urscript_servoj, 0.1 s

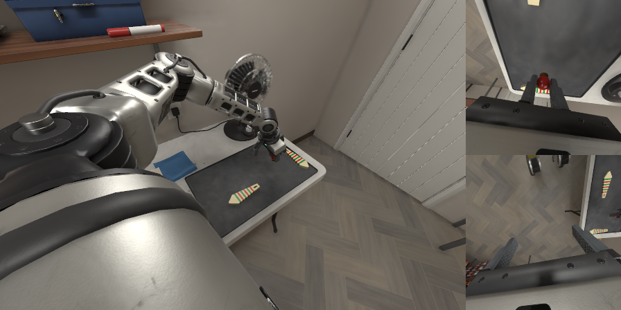R joints 104 32 -68 102 -71 115 -104, 385 -120 1201, 0 0 -100, 0 100 0, 110. L joints 84 52 -116 86 78 -41 28, 530 302 842, 33 -8 -94, 25 97 0, 25. Torso joints 459. Base. Head 49 46. Camera 93 61 1333, 46 52 -72, 75 -66 0
servoj([1.8079, 0.5641, -1.1933, 1.7717, -1.2444, 2.0099, -1.8211]) # right
rq_move(0) # right
servoj([1.4684, 0.9058, -2.0163, 1.4952, 1.3531, -0.7203, 0.4816]) # left
rq_move(196) # left
set_torso([0.459])
set_base([0.000, 0.000, 0.0000])
set_head([0.8493, 0.8004])

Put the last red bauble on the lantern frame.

servoj([1.4787, 1.0673, -2.0351, 1.5941, 1.3878, -0.6902, 0.3132]) # left
rq_move(255) # left
set_head([0.8480, 0.8004])
